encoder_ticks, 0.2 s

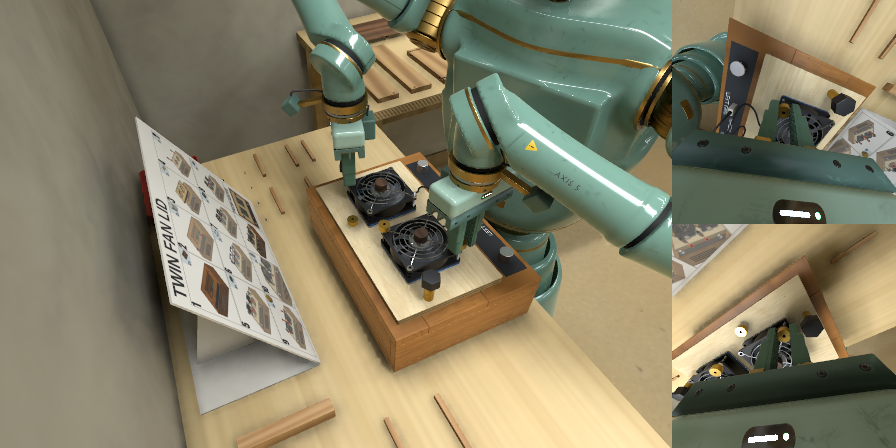R joints 141 30 -123 113 143 -82 130, 440 -130 165, 0 0 -100, -62 -78 0, 17. L joints 98 29 -70 112 147 -138 -145, 433 102 166, 0 0 -100, 98 -18 0, 17. Torso joints 270. Base. Camera 843 323 660, -44 -55 -71, -74 67 -6
3648,2387,654,3331,3677,1110,3523,17,3158,2378,1246,3319,3722,476,400,17,270,0,0,2048

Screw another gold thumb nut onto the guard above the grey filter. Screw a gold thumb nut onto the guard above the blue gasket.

3647,2386,654,3330,3676,1109,3522,31,3157,2377,1246,3318,3721,475,399,32,270,0,0,2048
